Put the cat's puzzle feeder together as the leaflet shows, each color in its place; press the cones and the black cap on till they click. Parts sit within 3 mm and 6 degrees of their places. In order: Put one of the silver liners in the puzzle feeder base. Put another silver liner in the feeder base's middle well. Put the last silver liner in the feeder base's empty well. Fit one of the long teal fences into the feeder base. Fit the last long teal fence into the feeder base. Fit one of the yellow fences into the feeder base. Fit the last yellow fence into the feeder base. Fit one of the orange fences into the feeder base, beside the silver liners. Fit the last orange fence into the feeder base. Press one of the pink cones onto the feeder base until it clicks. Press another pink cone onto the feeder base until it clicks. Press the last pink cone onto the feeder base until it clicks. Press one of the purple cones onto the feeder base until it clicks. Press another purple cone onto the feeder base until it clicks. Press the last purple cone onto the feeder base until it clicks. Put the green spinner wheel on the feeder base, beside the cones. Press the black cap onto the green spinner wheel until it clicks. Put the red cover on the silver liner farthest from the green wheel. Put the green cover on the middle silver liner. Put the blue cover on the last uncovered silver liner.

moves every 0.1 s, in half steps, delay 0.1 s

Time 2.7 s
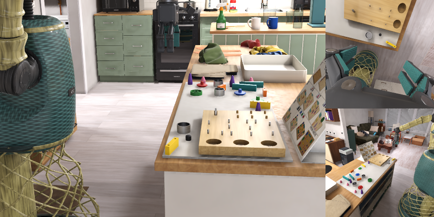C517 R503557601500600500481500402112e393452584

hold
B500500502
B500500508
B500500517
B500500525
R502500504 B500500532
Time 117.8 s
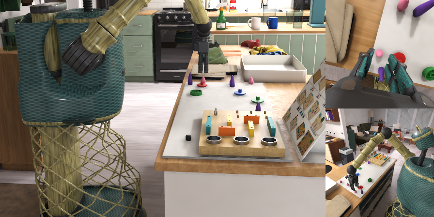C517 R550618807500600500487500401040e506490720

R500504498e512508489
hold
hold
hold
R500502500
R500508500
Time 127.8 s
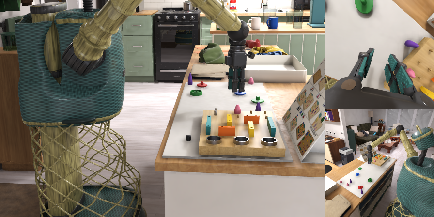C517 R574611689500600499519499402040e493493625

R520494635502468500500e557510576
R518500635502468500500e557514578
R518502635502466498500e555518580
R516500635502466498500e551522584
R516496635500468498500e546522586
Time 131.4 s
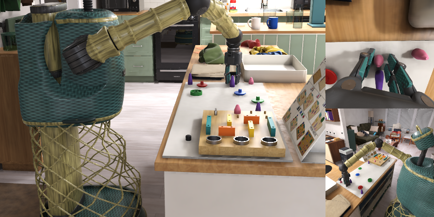C517 R588631797500600500590500457023e532525702

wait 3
R500500500
R500494500
R500484500
R500468500
R502460500
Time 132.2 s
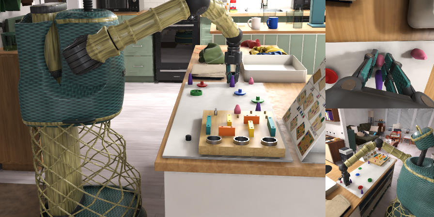C517 R588629797500600500590500457022e531523702

R502466498
R500480498
R500490500
hold
hold
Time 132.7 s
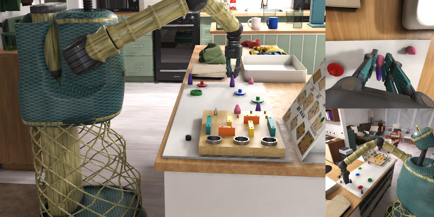C517 R588623797500600500590500457022e530520702

hold
hold
R500494500
R498486500e500498494
R498468498e496488490
R498456492500502500500e491478488
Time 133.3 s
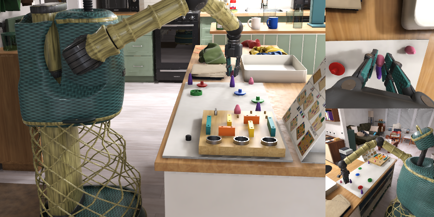C517 R588619797500600500590500457022e530519700

R497456478500504500500e489474478
R496468462500504500500e490476464
R495482438500506500500e490474446
R494494414500510502500e489474429
R490498394500512502500e484472413
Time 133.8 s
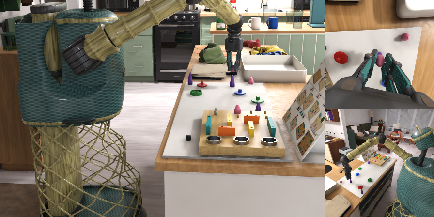C517 R587612783500600500588500452022e527511688

R489500379500512500500e480472403
R491502370500514500500e476476397
R496500366498514502500e472480399
R498500366498514502500e470486401
R500500368498514502500e466488402
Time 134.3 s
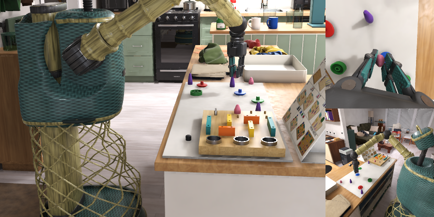C517 R585612752500600500582500442022e521506665

R496500362500516502500e460490400
R492502358498516500500e454490400
R492498360498514500500e452494402
R494496364498514502500e450496408
R496496366498514500500e450500414
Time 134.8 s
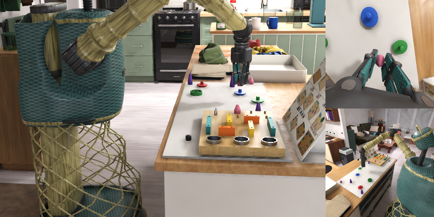C517 R584612713500600501573500431022e510503637

R496498366498514500500e447504418
R498500366498514500500e447508422
R498500364498514502500e447512422
R494500364498514502500e445514426
R492498364498516500500e441514429
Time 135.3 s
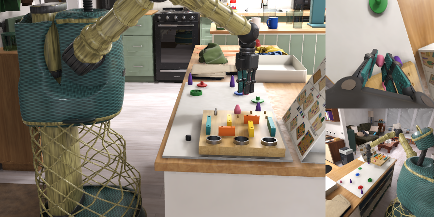C517 R582612672500600500562501421022e492506609

R490500367498516500500e443516434
R489502373498514500500e444518440
R493502388498512500500e454518450
R496502406498510500500
R501500432498506500500
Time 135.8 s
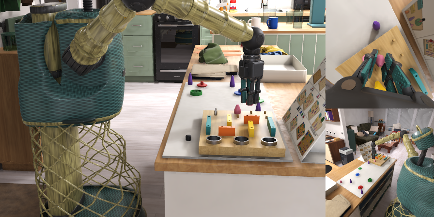C517 R580613642500600501552500414022e480511595

R504500458498504500500
R505502478
R502508492
R502516500500500500500
R504520502
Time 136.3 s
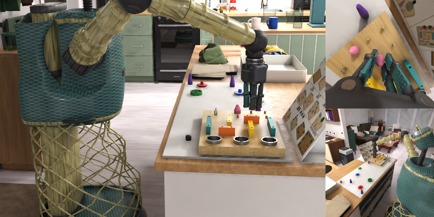C517 R580615633500600500549500413022e477513592

R504516502
hold
R498500502
R498500502
hold
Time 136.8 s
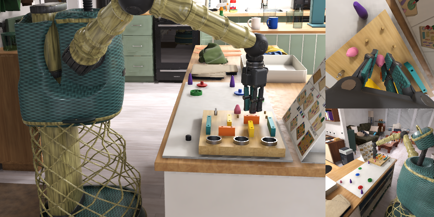C517 R581618634500600500549500413022e478514592

hold
R500504502
R498510504e502508498
R498514504e504510496
R498518502e504508498
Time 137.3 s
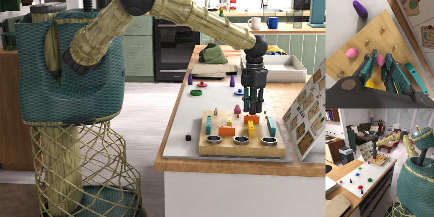C517 R581620634500600500550500413022e478515592

R500520500e508508500
R498522502e506510498
R498518502
R498518502
hold
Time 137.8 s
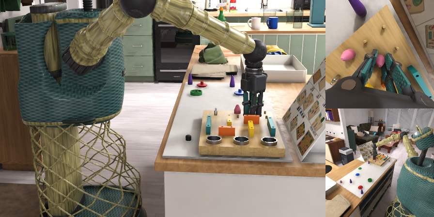C517 R581623634501600499550499413022e479516592

R498518502
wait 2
R498512502
R496508502502500502515
R496506502500500502514
hold
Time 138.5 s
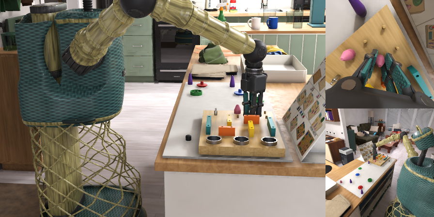C517 R580624634500600500550500413034e479516592

hold
R500496502
R502492500
R502484502
R502466502
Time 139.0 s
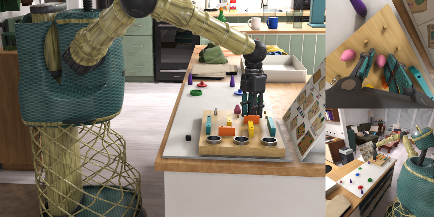C517 R580623634500600500550500413036e479515592

R502450504e486486499
R500450508
R501462516
R505478532
R510492552500500500504
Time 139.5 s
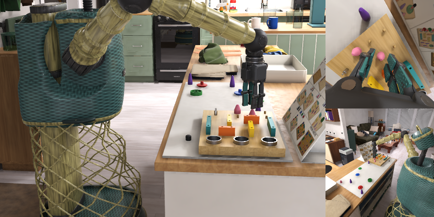C517 R581613636500600500550500413036e477512593

R515500577e539490536
R520500599e550488548
R523498615e557482562
R525496625e561482573
R527500631e563486577
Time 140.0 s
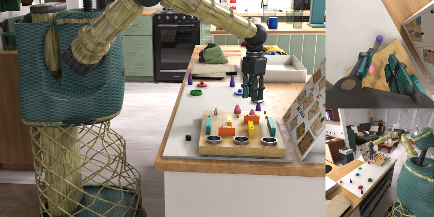C517 R585612658500600499550500413040e488507605

R529506631e565492581
R525508631e563494585
R522506633e556494586
R520500635e552496590
R518500637e550500592
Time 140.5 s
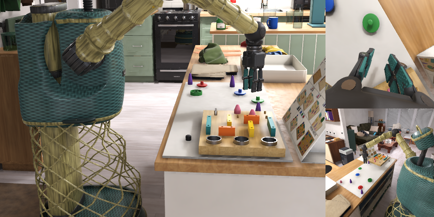C517 R592613694500600499549500413040e505505628

R522502635e550506594
R529504629e548510596
R531504629e548516600
R532502633e544522602
R532504633e540526606
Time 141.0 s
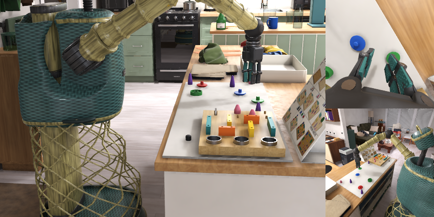C517 R599613731499600499550500413040e519507656

R528506635e536530608
R530506635e531536611
R530504635e527540613
R529504629e521544609
R525504621
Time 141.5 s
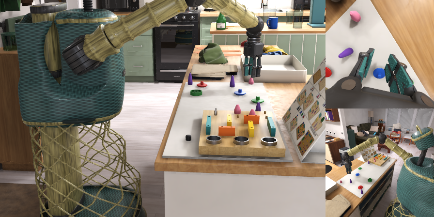C517 R608615772499600499550500413040e530519693

R520504605
R514504589
R511504565
R508508540e505526534
R505514520
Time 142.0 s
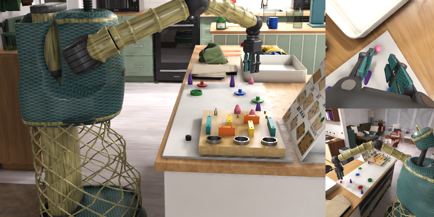C517 R612616796499600499550500413040e532528713

R502520506
R502514500
R500506498
hold
R500500498
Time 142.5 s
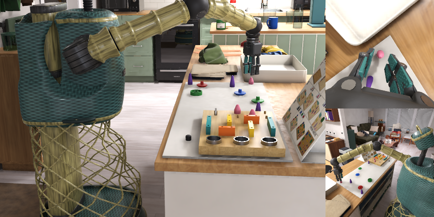C517 R612620798500600500550500413040e532530714

hold
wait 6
R500502498
R500506498
R502520498
R502536498
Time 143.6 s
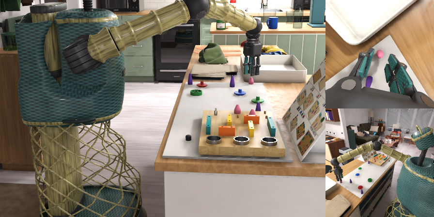C517 R613621797500600500550500413040e533531714

R500546498
R500546500
R498532502
R498516502
hold
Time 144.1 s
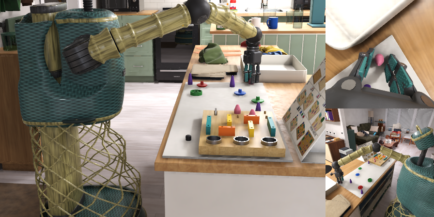C517 R613631797500600500550500413040e534535715

hold
R500500498500502500460
hold
hold
hold
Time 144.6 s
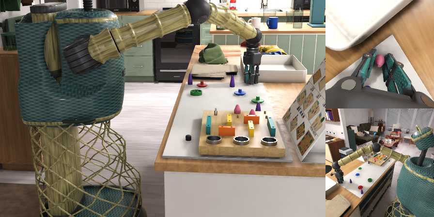C517 R613632797500600500549500413022e534535715

hold
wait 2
R498492500
R498482500e500496492
R498468500
R498462502
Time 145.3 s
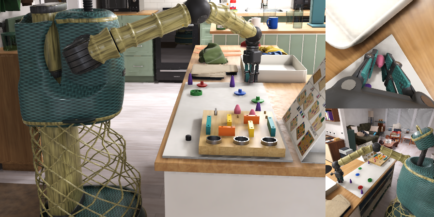C517 R612628797500600500549500413022e534534714

R498466502
R500478502
hold
hold
hold
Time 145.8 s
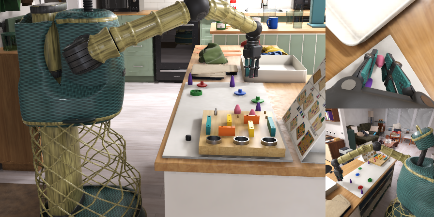C517 R612623797500600500549500413022e533531714

hold
R500498496
R498498490
R497496478
R498494460
R495490438
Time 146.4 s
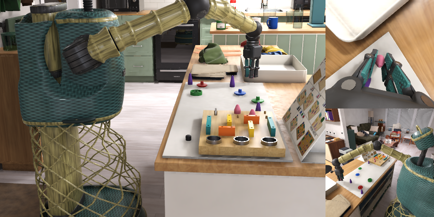C517 R612623794500600500549500413022e533530712

R489488417e497466422
R488490397e494464404
R487492381e490464398
R487492371e485464391
R486488363e479464389
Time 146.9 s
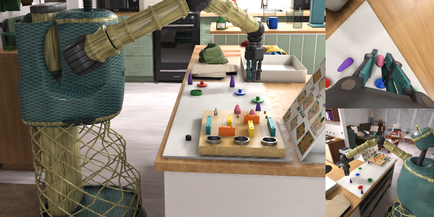C517 R609620763501600500549500413022e530518683

R482490361e473468391
R482492361e468472393
R484492365e466478397
R486488367e464482400
R482488367e460484402
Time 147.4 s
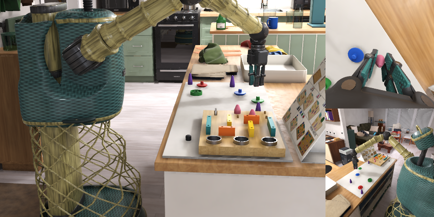C517 R604618726500600500549500413022e521511654

R480486365e454484402
R482486365e452490406
R486488367e452496410
R486490367e450500414
R486488363e446502414
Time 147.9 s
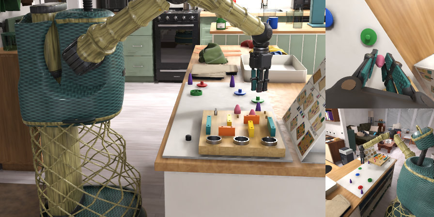C517 R600615689500600500549500413022e508508627

R486488363e445506418
R488490367e449510426
R489490383e455510438
R490492400e460510448
R493494424
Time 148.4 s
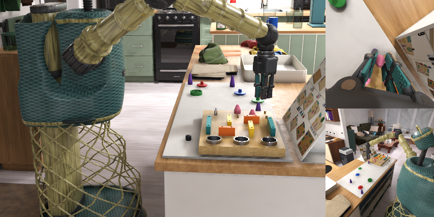C517 R596612655500600500549500413022e494511607

R496496446
R497506468
R499516486
R500524494
R502526498
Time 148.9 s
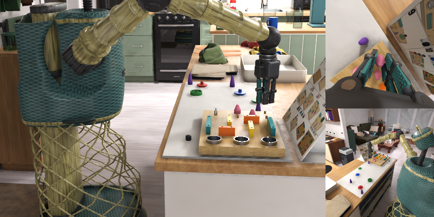C517 R595615646500600500549500413022e492513604

R500518500
hold
R500500502
R500500502
hold
hold
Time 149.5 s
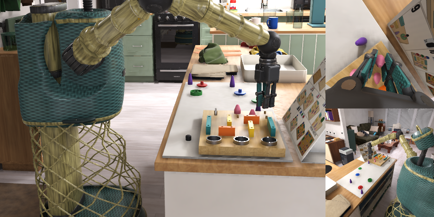C517 R595618646500600500549500413022e493514604

hold
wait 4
R500504502
R502512504
R502518502e506514496
R502520500
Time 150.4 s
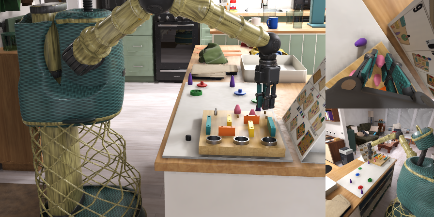C517 R596619647500600500549500413022e493514604

R500520500
R500518502
R502518502
R502514502
R502512502
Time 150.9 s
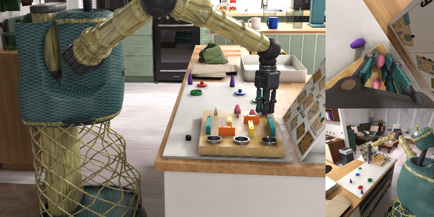C517 R596624646500600500549500413022e495517604

hold
hold
R502504502
R502500502500500500514
R502498502
hold
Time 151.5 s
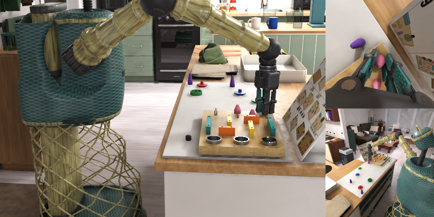C517 R596624646500600500549500413032e495517604

hold
hold
R500492500
R500482502
R496464504500498500500
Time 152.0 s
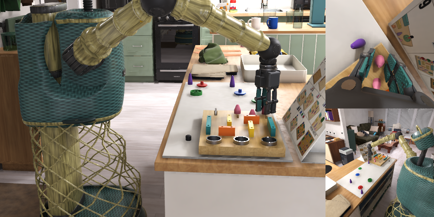C517 R596622647500600500549500413036e494516604

R494452506500496500500e484486493
R498452508500490500500
R499464512500480500500
R499480522500464500500
R495492532500450500505
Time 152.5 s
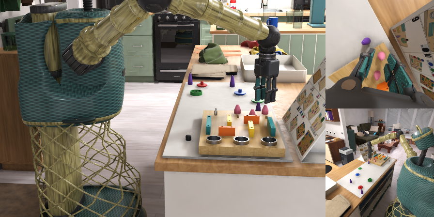C517 R595612650500600500563500422036e492513603

R494498538500440500500e508514498
R494498542500432500500e510518498
R494500542500434500497e512516499
R494500540500440500500e512512501
R495500534500452500500e510510502
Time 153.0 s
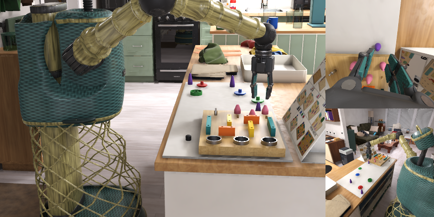C517 R594611660500600500596500471038e494516603

R495502526500466500500
R498508512500480500500
R500512504
R500512502500498500500
R498508500
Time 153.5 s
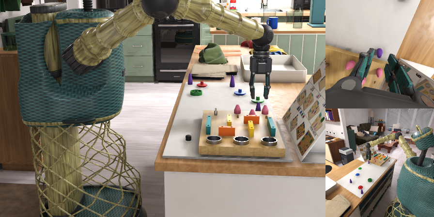C517 R593614664500600500599500489038e496518604

R498502500
hold
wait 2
R500506502
R498516502
R498536502
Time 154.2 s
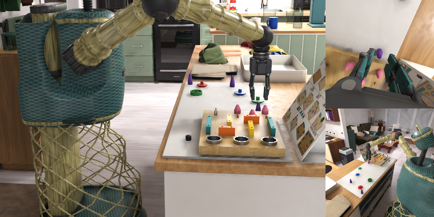C517 R593615664500600500599500489038e496518604

R500554502e514526497
R500562500
R500558500
R500538502
R500516502
